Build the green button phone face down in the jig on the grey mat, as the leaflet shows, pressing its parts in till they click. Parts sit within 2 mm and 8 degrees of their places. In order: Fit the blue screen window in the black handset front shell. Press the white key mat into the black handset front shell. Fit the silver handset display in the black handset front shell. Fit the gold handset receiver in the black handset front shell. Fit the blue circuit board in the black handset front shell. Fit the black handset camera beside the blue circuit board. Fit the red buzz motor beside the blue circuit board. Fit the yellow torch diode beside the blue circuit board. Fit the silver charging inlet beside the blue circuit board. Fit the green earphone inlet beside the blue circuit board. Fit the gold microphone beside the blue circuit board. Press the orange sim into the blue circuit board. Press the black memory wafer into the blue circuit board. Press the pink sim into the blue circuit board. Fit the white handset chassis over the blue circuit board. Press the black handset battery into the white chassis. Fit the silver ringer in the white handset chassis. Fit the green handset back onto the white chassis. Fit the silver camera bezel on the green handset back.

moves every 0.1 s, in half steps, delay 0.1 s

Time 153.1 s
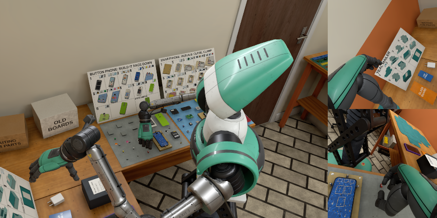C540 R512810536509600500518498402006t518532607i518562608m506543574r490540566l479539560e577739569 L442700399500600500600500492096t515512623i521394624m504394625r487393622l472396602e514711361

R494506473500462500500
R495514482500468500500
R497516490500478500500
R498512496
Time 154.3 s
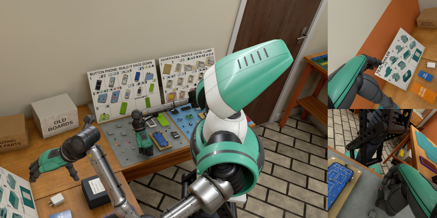C540 R511817531509600503544498410006t518532607i518562608m506543574r490540566l479539560e569743564 L441700399500600500600500492096t515512623i521394624m504394625r487393622l472396602e514711361

hold
hold
Rt500505500i500495500
hold
Ri500495500
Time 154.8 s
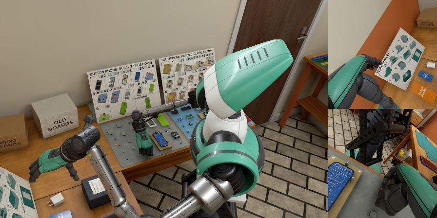C540 R511817531509600502544498410001t518535607i518559608m506543574r490540566l479539560e569743564 L442700399500600500600500492096t515512623i521394624m504394625r487393622l472396602e514711361

Ri501495500
Rt500498500i500499500
Rt500499498i500498498m500500499r500500499l500500499
Rt500501497i500497497m500500497r500500497l500500498
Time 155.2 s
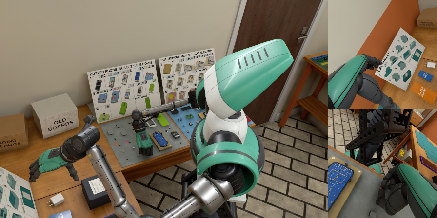C540 R511817531509600503544498410000t518535606i518556608m506543574r490540566l479539560e569743564 L442700399500600500600500492096t515512623i521394624m504394625r487393622l472396602e514711361

Rt500504498i501495498l500500497
R500500500m500500497r500500497
Rm500500497r500500497l501501497
Rt500503499i500497499m500500497r500500497
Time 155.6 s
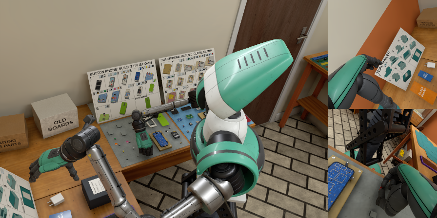C540 R511817531509600502544498410000t518534606i519556608m507543570r490540562l479539556e569743564 L442700399500600500600500492096t515512623i521394624m504394625r487393622l472396602e514711361

Rm500500497r500500497l501501498
Rm500500497l500501498
R500498500r500501498
R500496500
